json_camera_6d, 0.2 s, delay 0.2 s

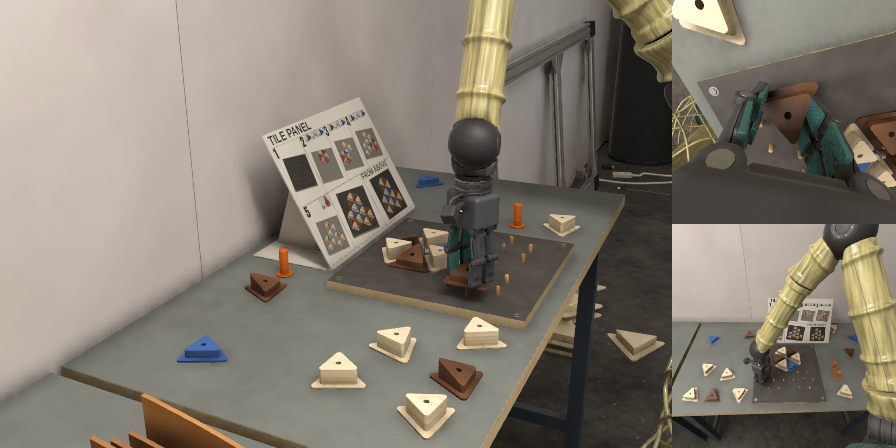R 238 81 1345, 3 93 36, -53 -29 80, 45. Base. Camera 625, -3 -94 -35
{"arm": {"position": [0.238, 0.081, 1.345], "rotation": [-0.849, 0.213, -0.484, -0.527, -0.287, 0.800], "gripper": 0.045}, "base": [0.000, 0.000, 0.000]}

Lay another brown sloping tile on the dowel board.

{"arm": {"position": [0.238, 0.082, 1.347], "rotation": [-0.851, 0.210, -0.482, -0.524, -0.280, 0.804], "gripper": 0.034}, "base": [0.000, 0.000, 0.000]}
